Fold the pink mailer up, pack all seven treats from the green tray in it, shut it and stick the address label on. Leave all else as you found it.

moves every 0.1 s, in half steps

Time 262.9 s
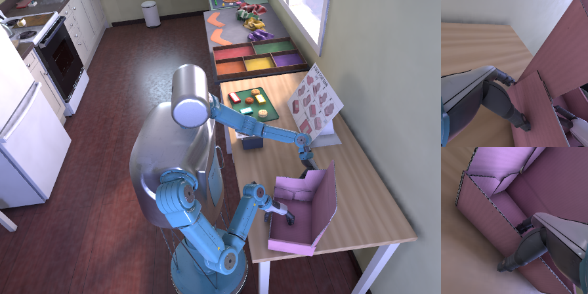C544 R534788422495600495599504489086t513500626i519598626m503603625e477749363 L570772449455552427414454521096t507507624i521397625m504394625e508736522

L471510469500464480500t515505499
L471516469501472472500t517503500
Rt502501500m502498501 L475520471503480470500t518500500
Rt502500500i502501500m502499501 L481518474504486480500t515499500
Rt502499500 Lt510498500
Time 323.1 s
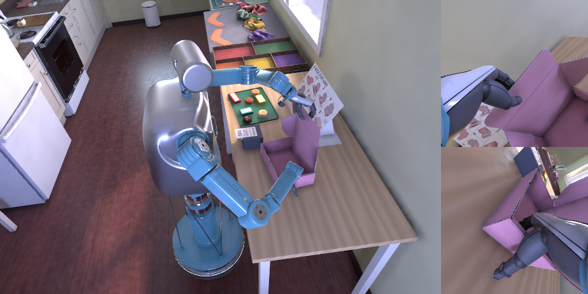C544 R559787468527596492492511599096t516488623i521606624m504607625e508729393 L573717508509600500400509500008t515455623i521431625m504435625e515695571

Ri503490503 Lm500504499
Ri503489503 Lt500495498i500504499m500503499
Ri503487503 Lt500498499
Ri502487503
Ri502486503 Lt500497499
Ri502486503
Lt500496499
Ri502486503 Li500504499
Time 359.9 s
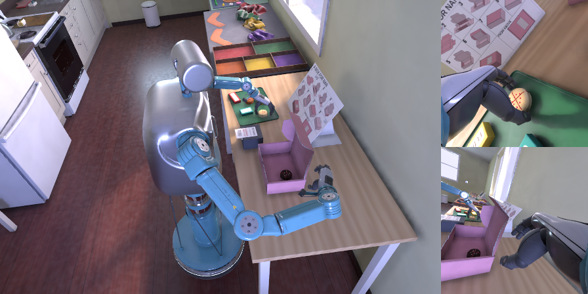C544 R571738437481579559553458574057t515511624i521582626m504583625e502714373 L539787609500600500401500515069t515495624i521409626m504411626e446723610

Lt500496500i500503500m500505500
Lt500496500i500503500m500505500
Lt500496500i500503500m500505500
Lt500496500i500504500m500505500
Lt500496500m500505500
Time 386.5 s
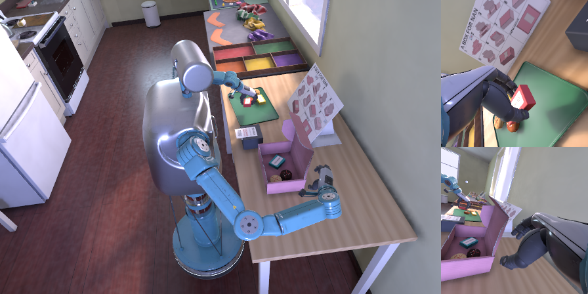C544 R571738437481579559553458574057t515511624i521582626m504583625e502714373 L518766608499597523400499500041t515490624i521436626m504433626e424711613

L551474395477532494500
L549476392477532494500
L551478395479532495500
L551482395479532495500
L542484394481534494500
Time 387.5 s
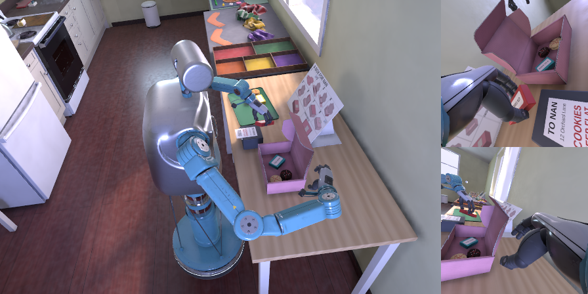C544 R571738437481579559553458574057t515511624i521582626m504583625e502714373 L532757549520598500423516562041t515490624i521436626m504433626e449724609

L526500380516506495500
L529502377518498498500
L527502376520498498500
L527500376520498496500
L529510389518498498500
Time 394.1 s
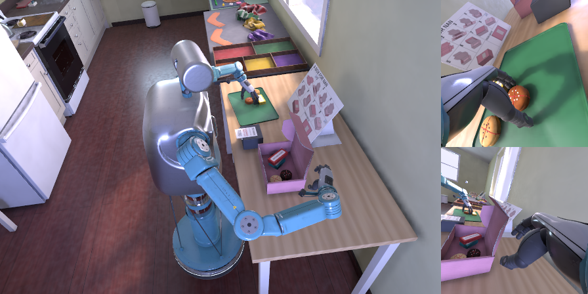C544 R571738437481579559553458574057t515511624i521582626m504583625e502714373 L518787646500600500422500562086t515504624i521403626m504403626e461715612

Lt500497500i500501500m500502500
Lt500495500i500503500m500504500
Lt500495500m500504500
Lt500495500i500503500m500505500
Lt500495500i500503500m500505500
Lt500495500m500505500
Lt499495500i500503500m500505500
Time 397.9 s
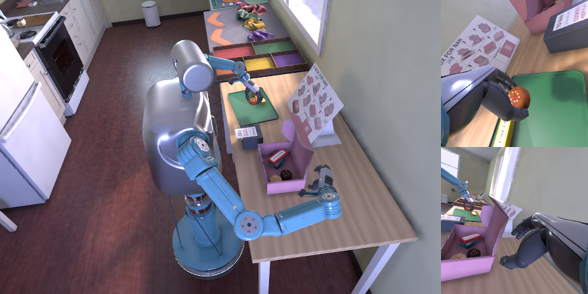C544 R571738437481579559553458574057t515511624i521582626m504583625e502714373 L524769615502600500415502552051t515487624i521421626m504421625e440695621

L525482382496486494500
L527484383495486496500
L527482384496486494500
L523482388498486495500
L525480390497486497500
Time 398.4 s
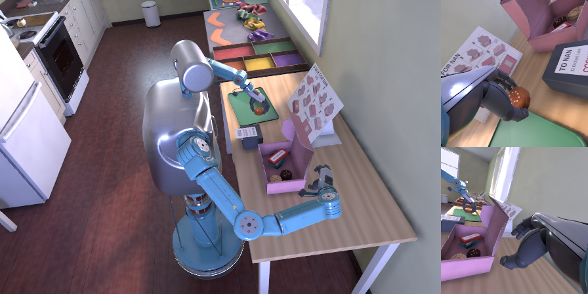C544 R571738437481579559553458574057t515511624i521582626m504583625e502714373 L530765584506600498409506541051t515487624i521421626m504421625e441696620

L530476392498486495500
L520482391496504492500
L506492390495528490500
L493500390493544489500
L489502391493546489500
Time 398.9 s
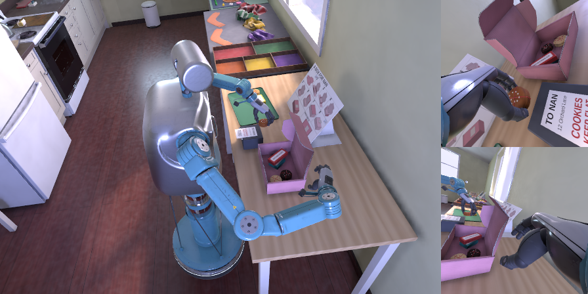C544 R571738437481579559553458574057t515511624i521582626m504583625e502714373 L533762554512599491419515557051t515487624i521422626m504421625e448716614

L499502392496532494500
L514502391501514503500
L525502390504504506500
L527502389504500506500
L523504388504500506500
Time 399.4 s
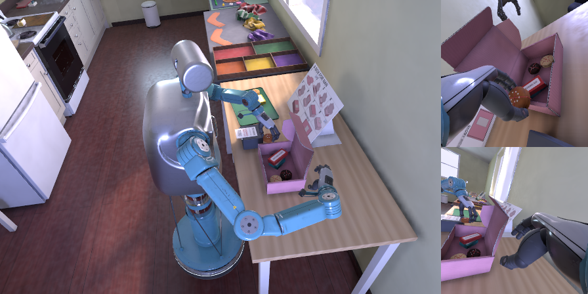C544 R571738437481579559553458574057t515511624i521582626m504583625e502714373 L537763524509599492425512565051t515487624i521422626m504421625e465734597

L517502388504500506500
L518502390504500506500
L522504393504500506500
L534510406504500506500
L550518420504500506500
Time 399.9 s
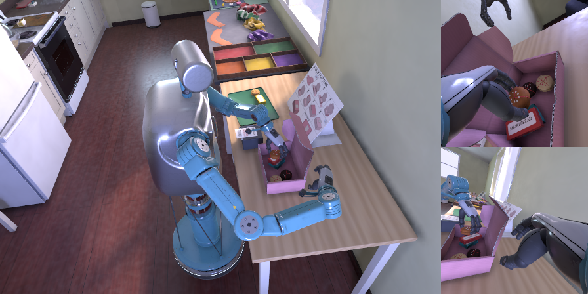C544 R571738437481579559553458574057t515511624i521582626m504583625e502714373 L544765497503600497425504566051t515487624i521422626m504421625e483742572

L559522431505500504500
L558522435503500503500
L541538455501500503500
L518558479
L503562497
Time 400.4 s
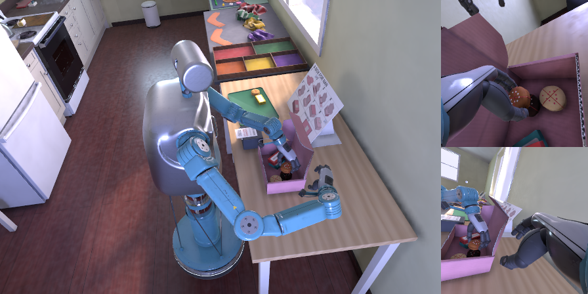C544 R571738437481579559553458574057t515511624i521582626m504583625e502714373 L554774485499600500425500566051t515487624i521422626m504421625e492740556

L497552503
L497532503
hold
hold
hold
L500500500502500501500t500490499i500506499m501504499
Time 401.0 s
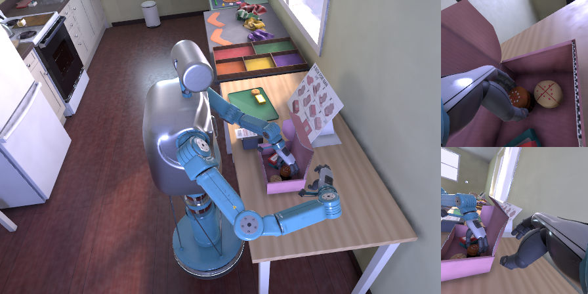C544 R571738437481579559553458574057t515511624i521582626m504583625e502714373 L553781485500600499425500566051t515487624i521422626m504421625e489742556

Lt500498500i500502500m500501500
L500498500t500501500i500499500m500499500
L500498500t500501500i500498500m500498500
Lt500501500i500498500m500498500
Lt500502500i500497500m500497500
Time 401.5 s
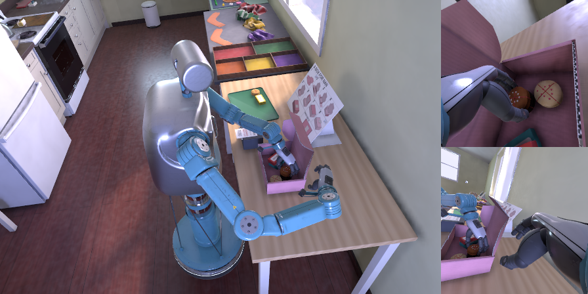C544 R571738437481579559553458574057t515511624i521582626m504583625e502714373 L553781485500600500425500566055t515489624i521420626m504419625e489742556

Lt500507500i500493500m500494500
Lt500509500i500490500m500490500
Lt500507500
hold
hold
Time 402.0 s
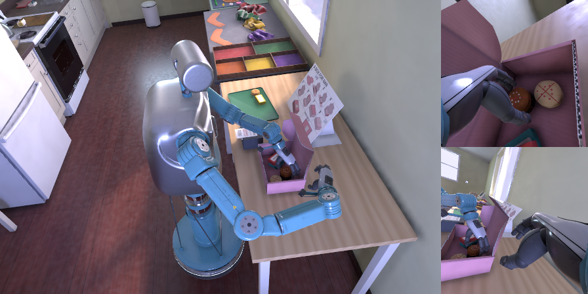C544 R571738437481579559553458574057t515511624i521582626m504583625e502714373 L553781485500600500425500566074t515498624i521409626m504409625e489742556

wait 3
L500498500
L500494500
L501478498
L503442499
L498420506498500499500t500499500
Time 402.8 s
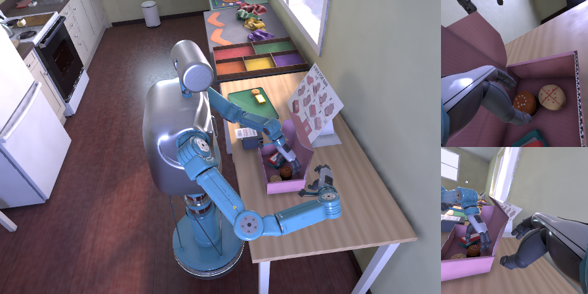C544 R571738437481579559553458574057t515511624i521582626m504583625e502714373 L553772485500600500425500566074t515498624i521409626m504409625e491741556

L473438529497500497500
L450466555497500497500
L441476567495500496500
L444480576496500494500
L455488595496500494500
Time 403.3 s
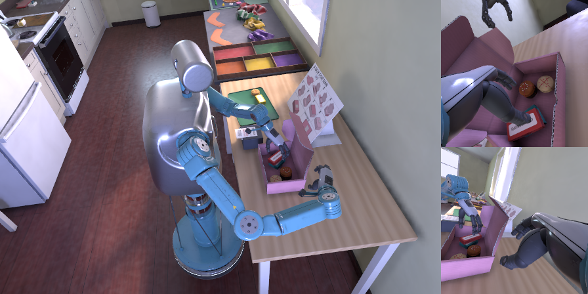C544 R571738437481579559553458574057t515511624i521582626m504583625e502714373 L541763501505600496425507565073t515497624i521409626m504409625e483742571

L467494609495500496500
L475498616495500496500
L478498615496500494500
L477498611496500494500
L473498609496500494500
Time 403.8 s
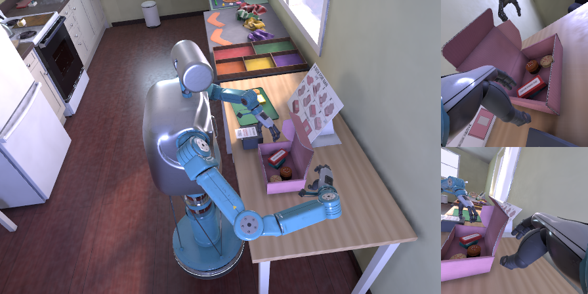C544 R571738437481579559553458574057t515511624i521582626m504583625e502714373 L535762531511599491425514565073t515497624i521409626m504409625e463734598

L473498611495500496500
L478498613497494497500
L492498611501476503500
L504498611506460508500
L507496610507454511500
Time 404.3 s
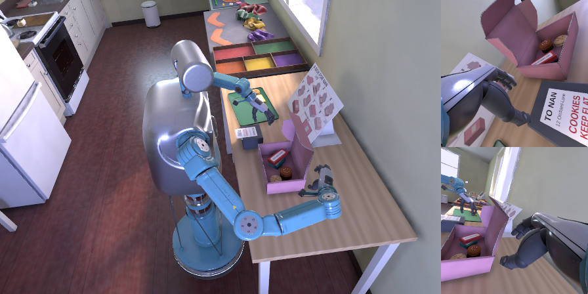C544 R571738437481579559553458574057t515511624i521582626m504583625e502714373 L532761562511599493414512549073t515497624i521409626m504409625e446715614

L507498610505456510500
L511506611504464508500
L513514612502470505500
L509518615501472504500
L505520616501472504500
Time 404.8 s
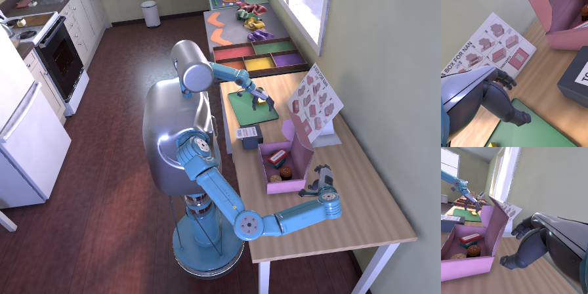C544 R571738437481579559553458574057t515511624i521582626m504583625e502714373 L535764592506600498402506520073t515497624i521409626m504409625e441702619

L502518619501474503500
L504518620501474503500
L509516617502474505500
L512518614502472505500
L509518615501472504500
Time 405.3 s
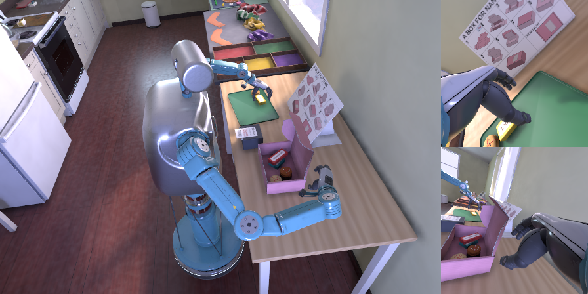C544 R571738437481579559553458574057t515511624i521582626m504583625e502714373 L537769624502600499400502495073t515497624i521409626m504409625e442701619

L505518616501474503500
L504516618503474503500
L505514603502476505500
L503508558501486503500
hold
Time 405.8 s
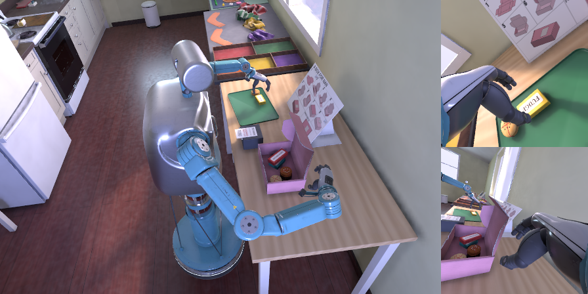C544 R571738437481579559553458574057t515511624i521582626m504583625e502714373 L538772647500600499403500476073t515497624i521409626m504409625e449709617

hold
hold
L501532498
L501564498
L500574500
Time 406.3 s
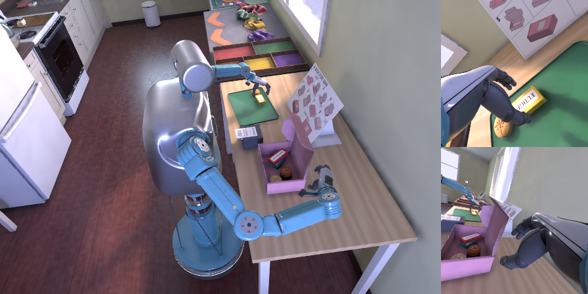C544 R571738437481579559553458574057t515511624i521582626m504583625e502714373 L538780647500600500403500477073t515497624i521409626m504409625e451713615

L499566502
L497540501
L500514500
hold
L500500500t500496500i500502500m500503500
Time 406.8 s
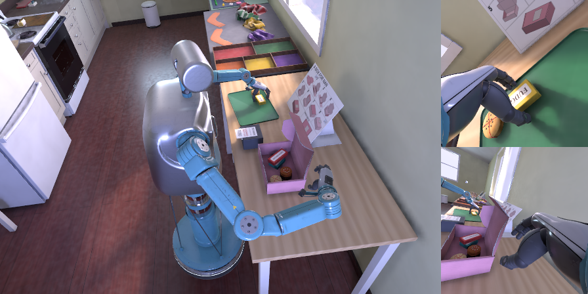C544 R571738437481579559553458574057t515511624i521582626m504583625e502714373 L538787647500600500403500477073t515497624i521409626m504409625e453718612

Lt500494500i500504500m500505500
Li500504500
Lt500495500i500504500m500505500
Lt500495500i500504500m500505500
Lt500495500i500504500m500505500
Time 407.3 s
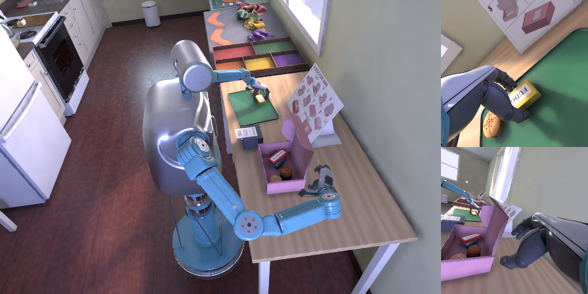C544 R571738437481579559553458574057t515511624i521582626m504583625e502714373 L538787647500600500403500477059t515489624i521415626m504416625e453718612

Lt500496500i500504500m500505500
Lt500496500i500505500m500505500
Lt500496500i500505500m500505500
Lt500496500i500505500m500505500
Lt500496500i500505500m500505500
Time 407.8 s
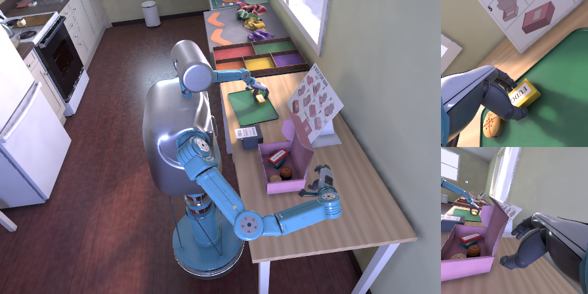C544 R571738437481579559553458574057t515511624i521582626m504583625e502714373 L538787647500600500403500477046t515484624i521422626m504424625e453718612

Lt500496500i500505500m500505500
Lt500496500i500505500m500505500
Lt500501500i500506500m501500500
Lt500497500i500502500m500501500
Lt501491499i500504499m500502499
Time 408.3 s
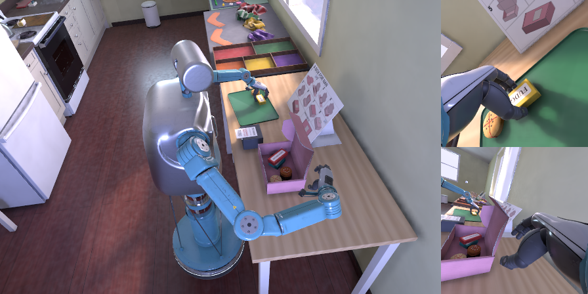C544 R571738437481579559553458574057t515511624i521582626m504583625e502714373 L538787647500600500403500477042t515483625i521426626m504426625e453718612

Lt501484497i500507498m500505498
Lt501484497i500508498
Li500510498m500506499
hold
hold
Li499510498
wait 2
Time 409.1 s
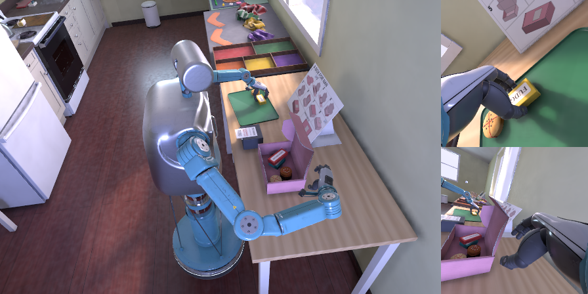C544 R571738437481579559553458574057t515511624i521582626m504583625e502714373 L538787647500600500403500477040t515482624i521426625m504427625e453718612

L500452500
L498412493500502500500
L497420453501512498500
L496456408499520497500
L496476387499526497500
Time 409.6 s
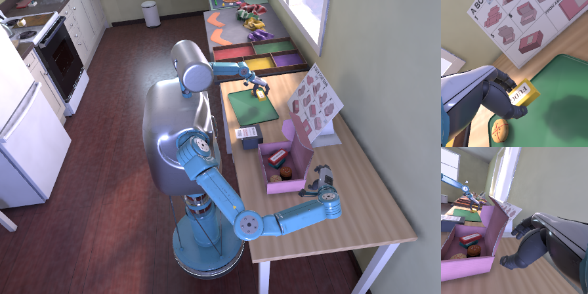C544 R571738437481579559553458574057t515511624i521582626m504583625e502714373 L537773634501600500401501487040t515482624i521426625m504427625e445708617

L496478382498528495500
L494478380498528495500
L494478380499526496500
L494478380499526497500
L494476380497528497500
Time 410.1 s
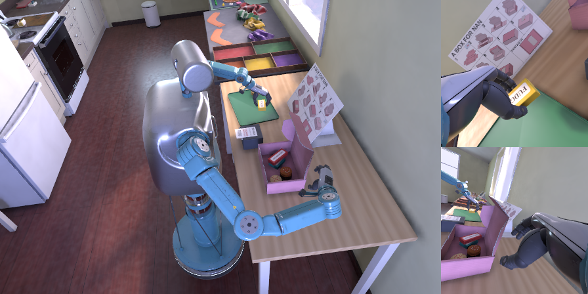C544 R571738437481579559553458574057t515511624i521582626m504583625e502714373 L535767602505600500401505512040t515482624i521426625m504427625e441701619

L493478379497528497500
L492482381498526495500
L493484384499526496500
L496484387499528496500
L499488390496536494500
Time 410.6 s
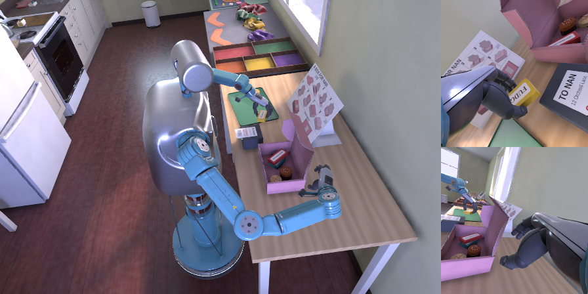C544 R571738437481579559553458574057t515511624i521582626m504583625e502714373 L533762571509600497407509537040t515482624i521426625m504427625e443710616

L499492390494544492500
L496496389493546489500
L496498389492544491500t499485497
L507500386498528499500
L521500382502510505500
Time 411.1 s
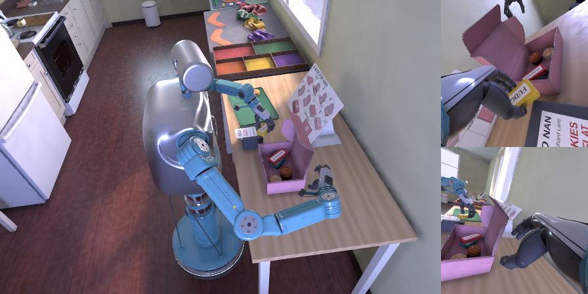C544 R571738437481579559553458574057t515511624i521582626m504583625e502714373 L534762540511599490425515565040t514482624i521427625m504427626e454724608

L532502382506500506500
L534504383506500508500
L531504384506500508500
L532506395508502507500
L538516443508512507500t502485497
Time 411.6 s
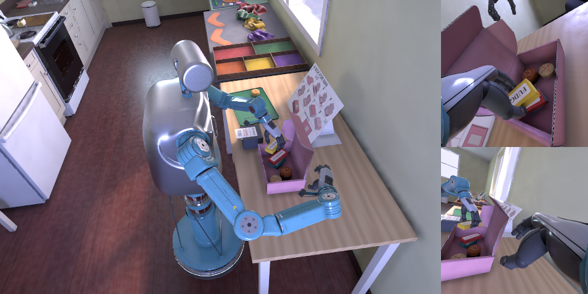C544 R571738437481579559553458574057t515511624i521582626m504583625e502714373 L542763511503600497426504567040t514482624i521427625m504426626e478739583

L542528493508524509500
L527544513504518506500
L508552507
L500550500
L500540500
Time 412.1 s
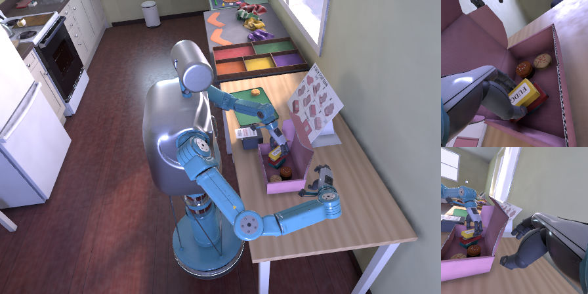C544 R571738437481579559553458574057t515511624i521582626m504583625e502714373 L547774512500600500433500574040t515482624i521427625m504427626e481739580

L500522500
hold
hold
L500500500
L500502500t501489499i500507499m501505499
L500502500t500496500i500502500m500502500
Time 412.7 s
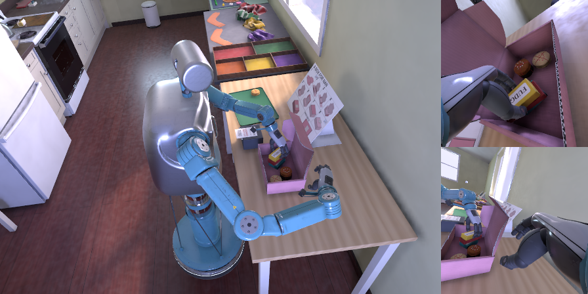C544 R571738437481579559553458574057t515511624i521582626m504583625e502714373 L547777512500600500433500574040t515482624i521427625m504427626e480740580

Lt500501500i500499500m500499500
Lt500501500m500498500
Lt500501500i500498500m500498500
Lt500502500i500497500m500497500
Lt500505500i500494500m500493500
Lt500508500i500491500m500491500
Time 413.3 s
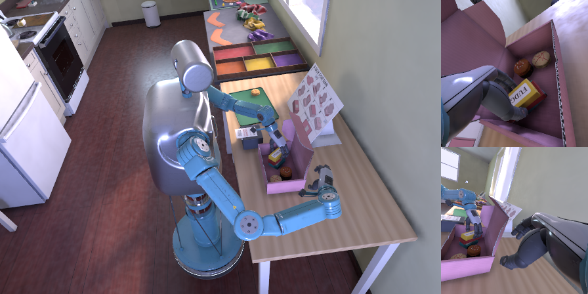C544 R571738437481579559553458574057t515511624i521582626m504583625e502714373 L547778512500600500433500574051t514486624i521421625m504421626e480740580

Lt501506500
hold
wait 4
L499502502
L499510502
L499518502
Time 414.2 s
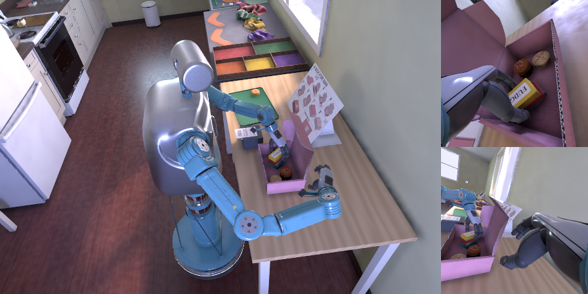C544 R571738437481579559553458574057t515511624i521582626m504583625e502714373 L547778512500600500433500574061t515491624i521415625m504415626e480740580

L500522500
L500520500
L500512500
hold
hold
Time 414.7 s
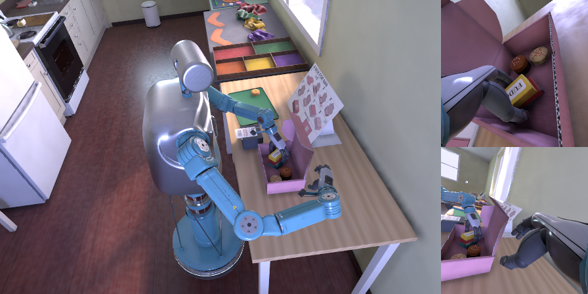C544 R571738437481579559553458574057t515511624i521582626m504583625e502714373 L547782512500600500433500574061t515491624i521415625m504415626e479741579

Lt500496500i500503500m500503500
Lt500493500i500505500m500505500
Lm500506500
Lt500495500i500505500m500506500
Lt500496500i500505500m500506500
Lt500496500i500505500m500506500
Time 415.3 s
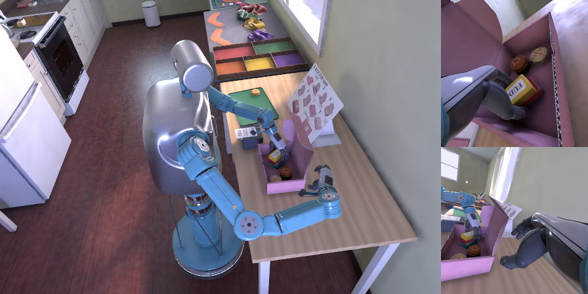C544 R571738437481579559553458574057t515511624i521582626m504583625e502714373 L547782512500600500433500574045t515483624i521423625m504424626e479741579

Li500505500m500506500
Lt500501500i500505500m500500499
Li500501500m500502499
Lt500494499i500503499m500503499
Lt501487498i500505499m500505499
Lt501483497i500508498m500506498
hold
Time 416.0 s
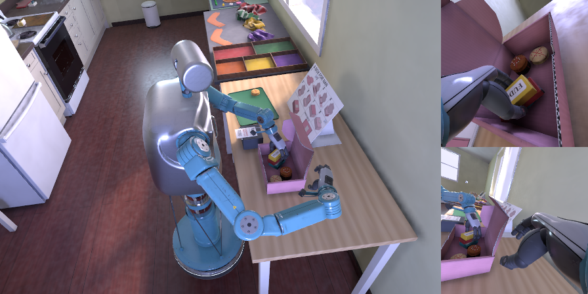C544 R571738437481579559553458574057t515511624i521582626m504583625e502714373 L547782512500600500433500574041t516482624i521426625m504426625e479741579

Li500509499m500507499
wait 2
L499500496
L498498493
L496498488
L494500485
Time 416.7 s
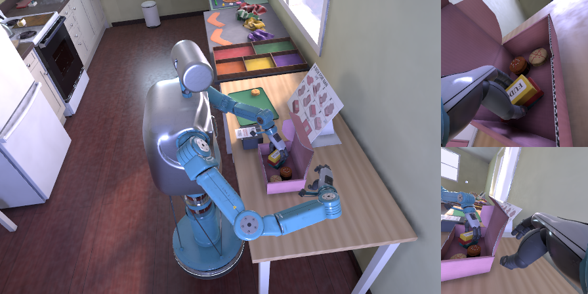C544 R571738437481579559553458574057t515511624i521582626m504583625e502714373 L546782510500600500433500574040t516482624i521427626m504427626e479741578

L493500485
L493498485
L498500489
hold
hold
L500500500
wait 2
Lt500492499i500504499m500503499
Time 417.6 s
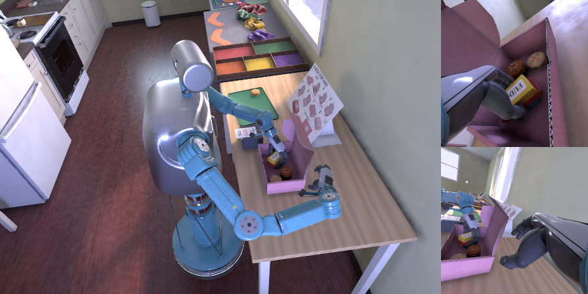C544 R571738437481579559553458574057t515511624i521582626m504583625e502714373 L545782508500600500433500574040t516482624i521427626m504427626e479742577

Lt501500500i500501500m500501500
Lt500501500i500499500m500499500
Lt500501500i500498500m500498500
Lt500501500i500497500m500497500
Lt500502500i500497500m500497500
Lt500509500i500491500m500491500
Li500491500m500491500
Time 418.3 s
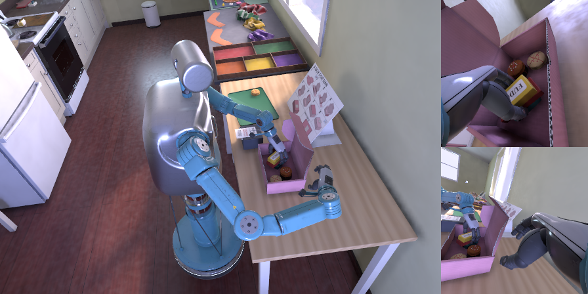C544 R571738437481579559553458574057t515511624i521582626m504583625e502714373 L545782508500600500433500574050t516486624i521422626m504422626e479742577

Lt499506500m500493499
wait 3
Lt500499500
hold
L499496497
L499490497
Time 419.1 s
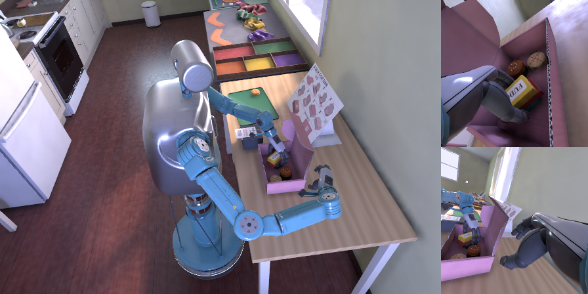C544 R571738437481579559553458574057t515511624i521582626m504583625e502714373 L545782508500600500433500574062t515492624i521415626m504415625e479742577

L501472498
L504450501
L502438501
L500438500
L491446501498494499500t500506500i500494500m501494500
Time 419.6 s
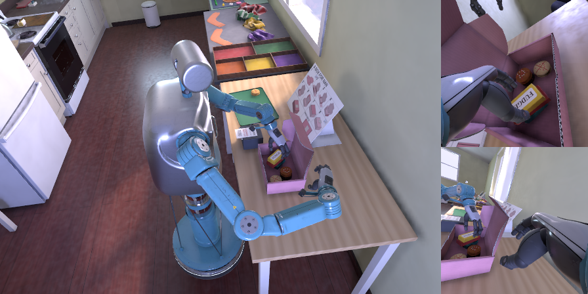C544 R571738437481579559553458574057t515511624i521582626m504583625e502714373 L545769507500600500433500574062t515491624i521415626m504415625e483739578

L475460504494480494500t500511500i500489500m501489500
L466474533492478491500t500512500i500489500m500489500
L466486581492488491500t500508500m500493500
L469494616492498493500
L468496626492500493500
